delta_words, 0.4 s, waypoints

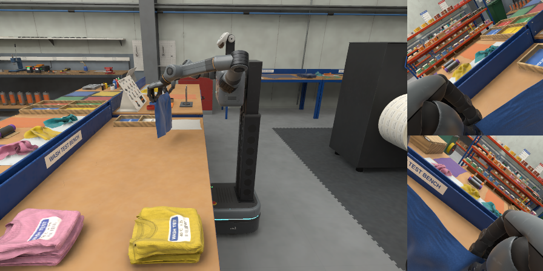R -233 313 1655, -17 98 0, -98 -17 -1, 0, tips 14 46 121, 24 56 124, 6 57 124, -13 52 121. L -281 313 1452, -13 98 17, 96 17 -24, 0, tips 14 -50 120, 24 -54 124, 6 -55 125, -13 -49 121. Base. Camera 606, 0 35 94, 100 -1 0

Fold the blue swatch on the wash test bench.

R right 1 down 5 away 3 tipnear 2 ccw 4 tipright 3t507523488i498482492m500491496r500500500 L left 1 down 4 near 3 tipnear 1 cw 2 tipright 2t507480489i498518491m500511494r500500500 B500500500
